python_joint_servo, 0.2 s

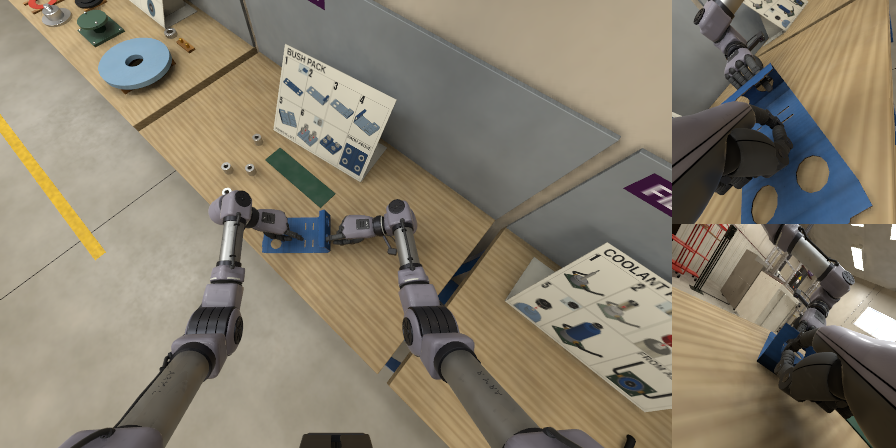R joints 23 -5 58 61 -84 -97, 478 -15 7, 0 48 -88, -1 88 48, 0, tips 33 77 95, 27 112 120, 5 40 64, -11 37 58, -27 36 54. L joints 23 4 66 46 -90 -91, 494 181 2, 0 -10 -99, 0 99 -10, 0, tips 32 -78 95, 27 -112 121, 5 -40 64, -11 -37 58, -27 -36 54. Torso joints 604. Base. Head 0 69. Camera 216 0 831, 36 0 -93, 0 -100 0
right.servo_j([0.405, -0.091, 1.004, 1.071, -1.469, -1.700])
right.gripper.move(0.000)
right.move_thumb(0.033, 0.077, 0.095)
right.move_index(0.027, 0.112, 0.120)
right.move_middle(0.005, 0.040, 0.064)
right.move_ring(-0.011, 0.037, 0.058)
right.move_little(-0.027, 0.036, 0.054)
left.servo_j([0.403, 0.071, 1.153, 0.811, -1.579, -1.597])
left.gripper.move(0.000)
left.move_thumb(0.032, -0.078, 0.095)
left.move_index(0.027, -0.112, 0.121)
left.move_middle(0.005, -0.040, 0.064)
left.move_ring(-0.011, -0.037, 0.058)
left.move_little(-0.027, -0.036, 0.054)
torso.move(0.604)
base.move(0.000, 0.000, 0.000)
head.move(-0.001, 1.200)

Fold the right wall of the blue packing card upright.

right.servo_j([0.397, -0.037, 1.032, 1.125, -1.505, -1.696])
right.move_thumb(0.033, 0.078, 0.094)
right.move_index(0.027, 0.111, 0.121)
left.servo_j([0.395, 0.059, 1.156, 0.767, -1.564, -1.593])
left.move_thumb(0.032, -0.078, 0.094)
left.move_index(0.025, -0.096, 0.126)
left.move_ring(-0.011, -0.037, 0.059)
left.move_little(-0.026, -0.036, 0.054)
head.move(-0.003, 1.200)
